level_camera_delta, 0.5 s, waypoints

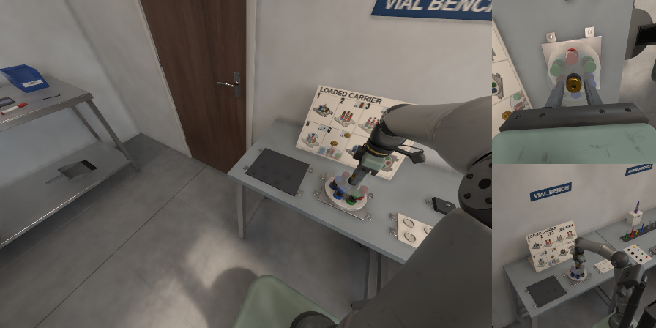R 386 444 364, 0 100 0, -54 0 -84, 39. Base. Camera 557, 0 72 69, 100 0 0

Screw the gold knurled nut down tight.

R500500500500500500479 B500500500
